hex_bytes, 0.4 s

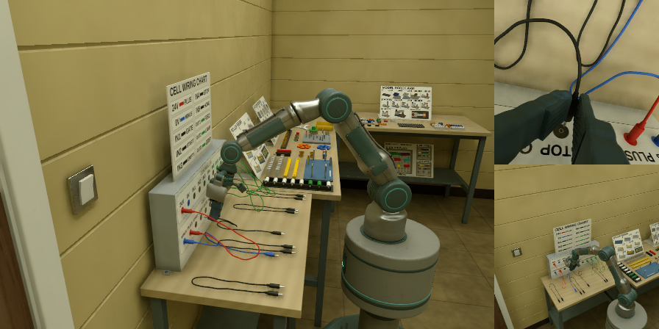R -121 623 1178, -27 96 -12, -17 -17 -97, 8. Base. Camera 716, 0 34 94, 100 0 0

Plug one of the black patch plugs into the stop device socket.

7A37F480B800800800EAA800800800
